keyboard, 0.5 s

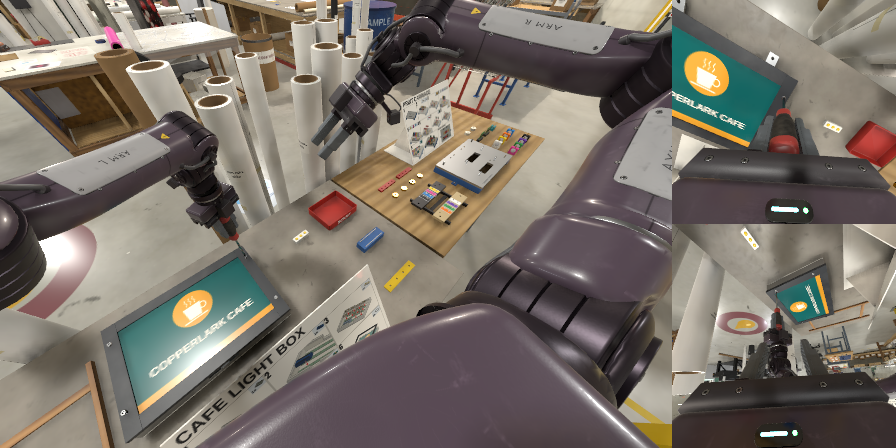R -32 267 438, -67 71 -23, 32 0 -95, 47. L -295 487 383, 0 100 0, 40 0 92, 29. Base. Head -32 50. Camera 1577, 0 77 63, 100 0 0

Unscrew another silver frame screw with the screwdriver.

L> a1 q56 x29
